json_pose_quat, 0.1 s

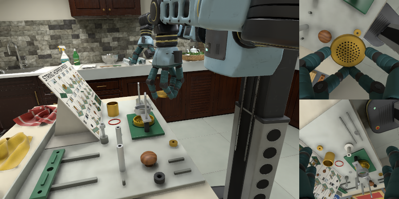R 378 -293 252, 9 24 -97, -94 35 0, 112, tips 18 -66 131, 19 66 131, -19 66 131, -19 -66 131. L 325 187 218, -2 1 -100, -79 -62 1, 50, tips 18 31 131, 19 -35 131, -19 -5 131, -19 6 131. Base. Camera 398 680 377, -3 -94 -34, -100 5 -4
{"right": {"position": [0.378, -0.293, 0.252], "rotation": [0.108, -0.565, 0.814, 0.074], "gripper": 0.112, "thumb": [0.018, -0.066, 0.131], "index": [0.019, 0.066, 0.131], "middle": [-0.019, 0.066, 0.131], "ring": [-0.019, -0.066, 0.131]}, "left": {"position": [0.325, 0.187, 0.218], "rotation": [0.002, -0.900, 0.437, 0.010], "gripper": 0.050, "thumb": [0.018, 0.031, 0.131], "index": [0.019, -0.035, 0.131], "middle": [-0.019, -0.005, 0.131], "ring": [-0.019, 0.006, 0.131]}, "base": [0.000, 0.000, 0.000]}

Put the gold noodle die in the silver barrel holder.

{"left": {"position": [0.337, 0.151, 0.237], "rotation": [0.001, -0.936, 0.353, 0.010], "gripper": 0.035, "thumb": [0.019, 0.021, 0.129], "index": [0.019, -0.016, 0.128], "middle": [-0.019, 0.010, 0.123], "ring": [-0.019, -0.009, 0.123]}}
